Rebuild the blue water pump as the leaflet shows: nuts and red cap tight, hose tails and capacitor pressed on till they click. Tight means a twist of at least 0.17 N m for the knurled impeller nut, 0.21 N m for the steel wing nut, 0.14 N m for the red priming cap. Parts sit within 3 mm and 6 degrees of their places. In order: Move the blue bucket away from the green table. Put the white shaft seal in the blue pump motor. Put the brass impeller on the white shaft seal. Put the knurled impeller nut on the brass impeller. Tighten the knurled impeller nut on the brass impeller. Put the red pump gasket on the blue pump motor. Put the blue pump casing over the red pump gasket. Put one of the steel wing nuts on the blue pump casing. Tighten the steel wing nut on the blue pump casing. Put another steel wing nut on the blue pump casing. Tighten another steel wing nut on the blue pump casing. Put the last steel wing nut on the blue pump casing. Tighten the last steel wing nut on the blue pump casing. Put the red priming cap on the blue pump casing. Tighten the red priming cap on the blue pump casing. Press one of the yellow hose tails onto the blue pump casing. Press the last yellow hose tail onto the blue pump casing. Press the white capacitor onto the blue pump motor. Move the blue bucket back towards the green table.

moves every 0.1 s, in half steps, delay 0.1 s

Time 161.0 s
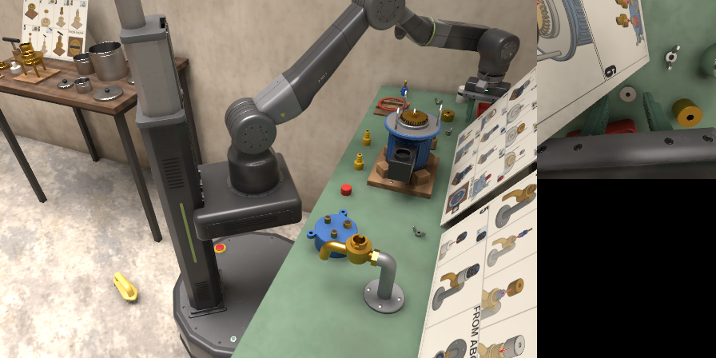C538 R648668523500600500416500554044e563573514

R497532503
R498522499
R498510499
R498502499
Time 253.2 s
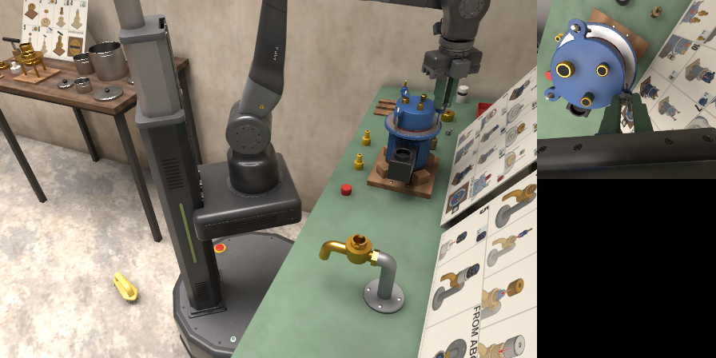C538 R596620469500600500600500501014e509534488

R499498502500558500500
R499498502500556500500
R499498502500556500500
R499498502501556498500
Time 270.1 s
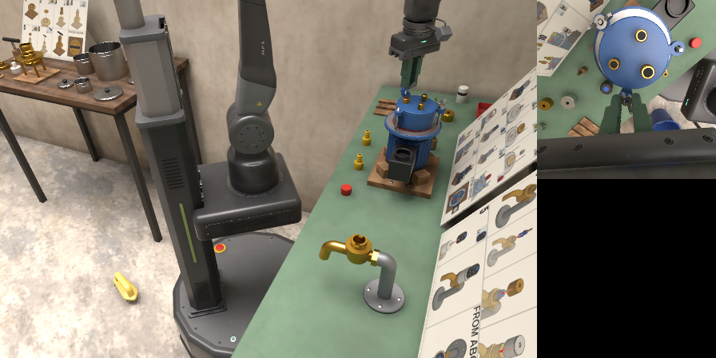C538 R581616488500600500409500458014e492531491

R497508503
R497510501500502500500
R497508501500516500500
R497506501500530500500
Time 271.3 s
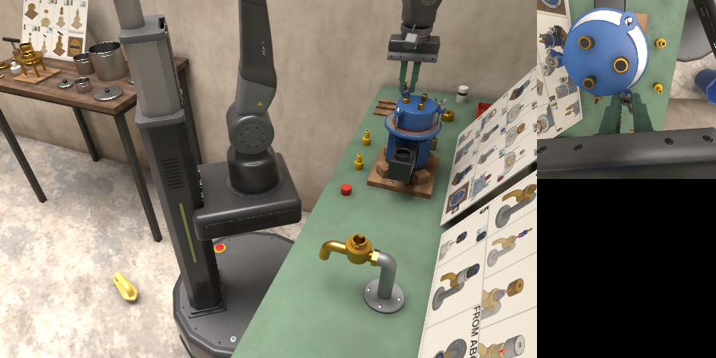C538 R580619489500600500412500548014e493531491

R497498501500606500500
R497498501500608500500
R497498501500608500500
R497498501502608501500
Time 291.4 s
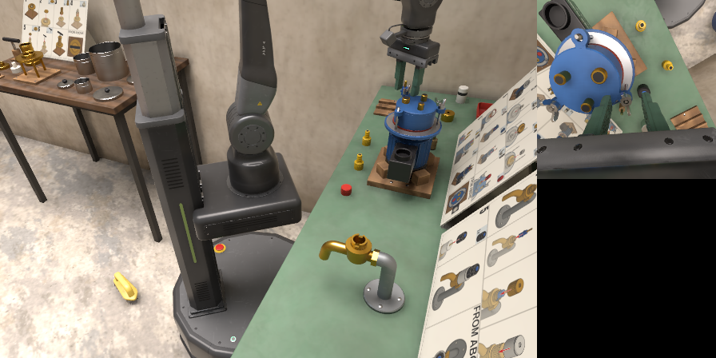C538 R580620489500600500425500566039e493531491

R498498499500388500500
R498498499500388500500
R498500499500386500500
R498500499501386498500
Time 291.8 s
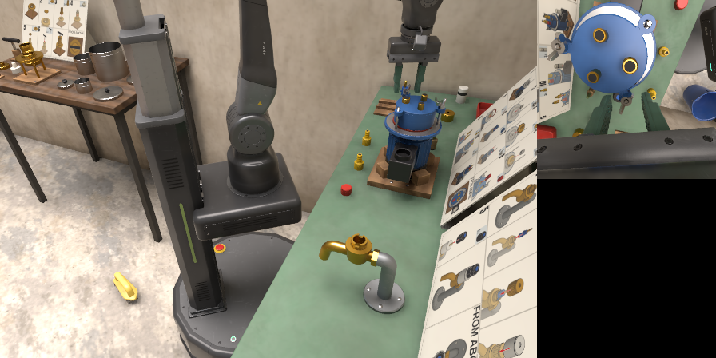C538 R580620489500600500401500488039e493531491

R499500502501388498500
R499500502500388500500
R500500500498386499500
R500500500500386500500
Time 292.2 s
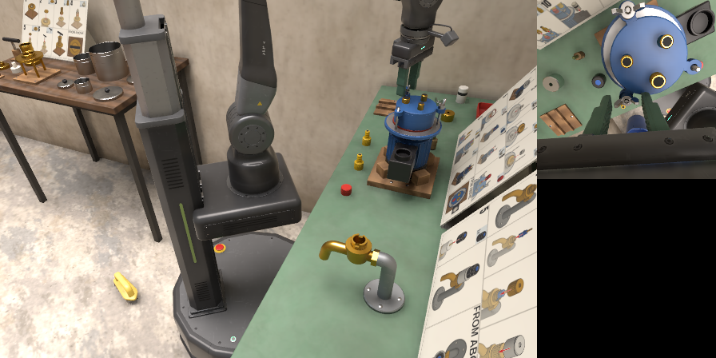C538 R580620489500600500444500417039e493531491

R498498499500394500468
R500500500501434498500
hold
R498500499500498500500
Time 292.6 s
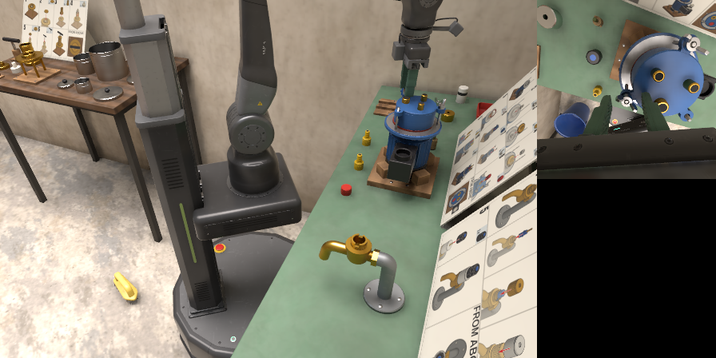C538 R580620489500600500502500400037e493531491

R498498499
hold
R500498500500508500500
R502498501500548500500
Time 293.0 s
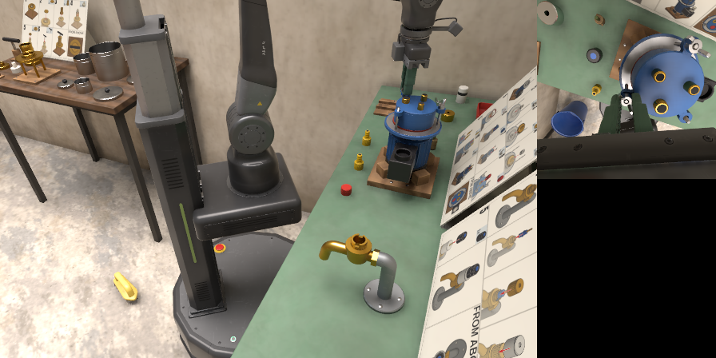C538 R580620489500600500501500400014e493531491

R502498501500590500500
R500498500500610500500
R500498500500614500500
R500498500500616500500
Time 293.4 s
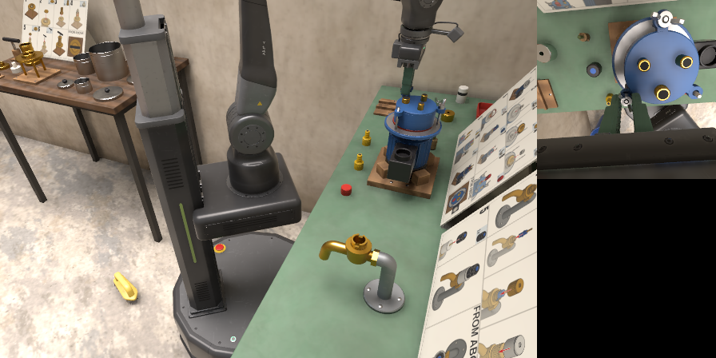C538 R580620489500600500440500420014e493531491

R500498500500616500500
R500498500500614500500
R500498500500614500500
R500498500500614500500
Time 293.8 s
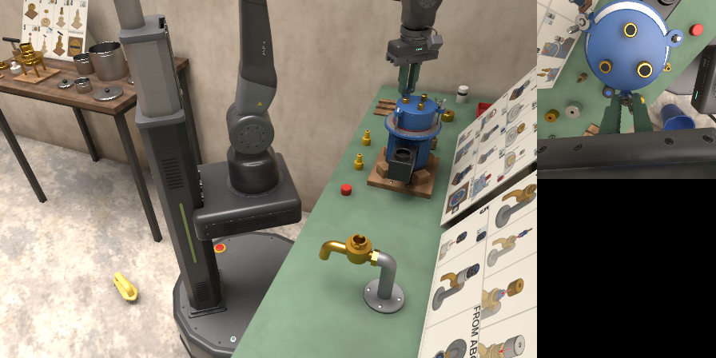C538 R580620489500600500400500492014e493531491

R500498500500614500500
R498498499500616500500
R498498499500616500500
R498498499502614501500
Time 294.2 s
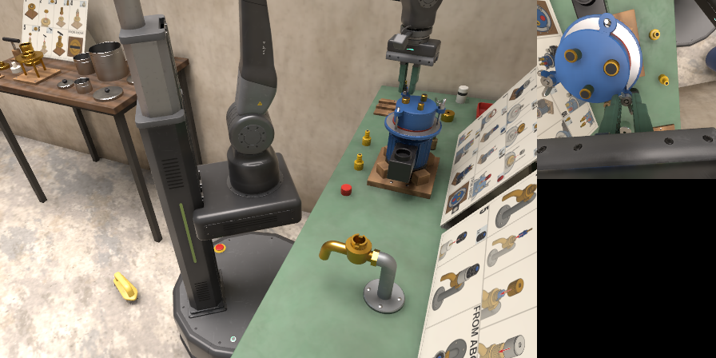C538 R581620489500600500429500570014e493531491

R498498499502614501500
R497498501500616500500
R497498501500616500500
R497498501502614501500
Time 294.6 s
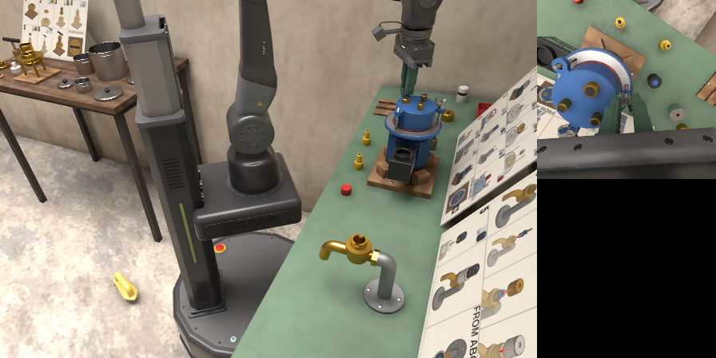C538 R581620489500600500506500600014e493531491

R497498501502614501500
R497498501502614501500
R499498504502614501500
R499498504502616501500
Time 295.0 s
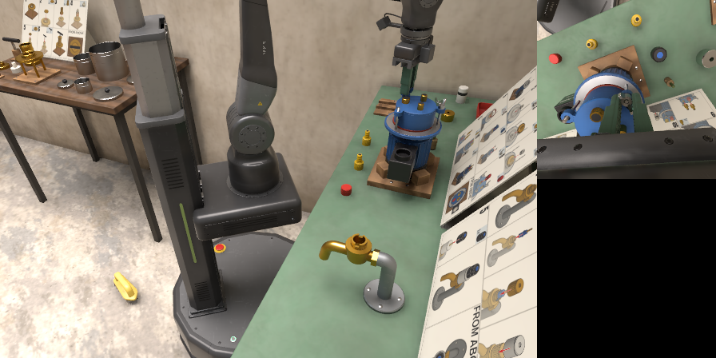C538 R581620489500600500579500562014e493531491

R499498504503616499500
R499498504503614499500
R499498504501614498500
R499498504500616500500
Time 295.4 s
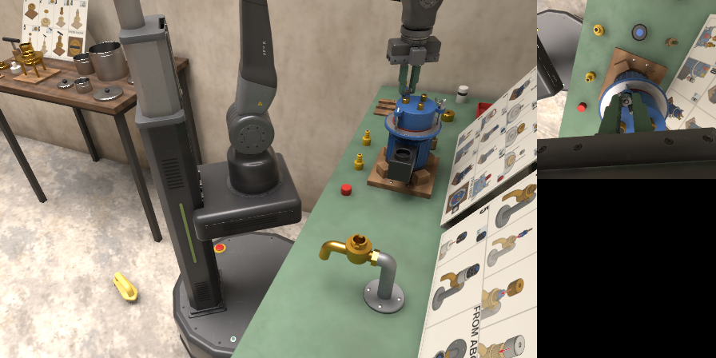C538 R580620489500600500598500481014e493531491

R499498504501610498500
R501498504501584498500
R501498504501556498500
R501498504501542498500
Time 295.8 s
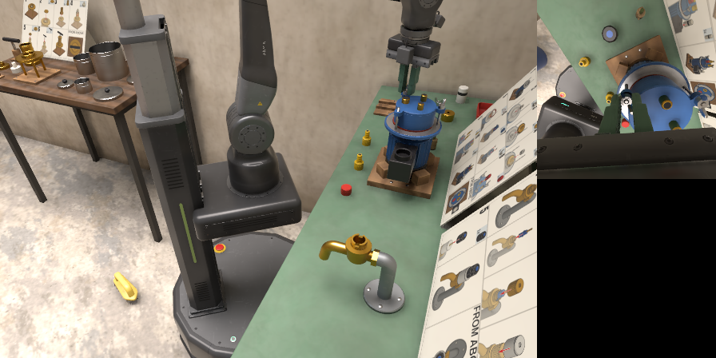C538 R580620489500600500563500423014e493531491

R501498504503538499500
R501498504503538499500
R501498504501536498500
R501498504500524500500
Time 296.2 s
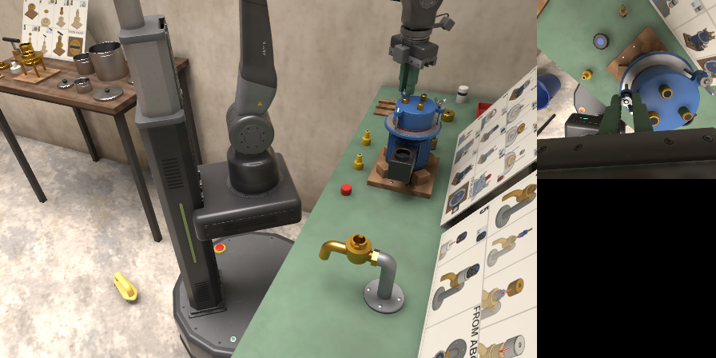C538 R580620489500600500539500408014e493531491

hold
hold
hold
R499500502
hold
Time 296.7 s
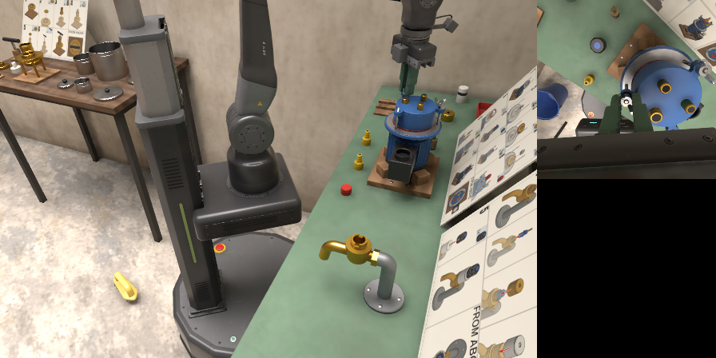C538 R580620489500600500532500405014e493531491

hold
hold
R500500500
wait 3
R499498502500496500525
R499498502501484498500
R499498502501446498500
R499498502500408500500
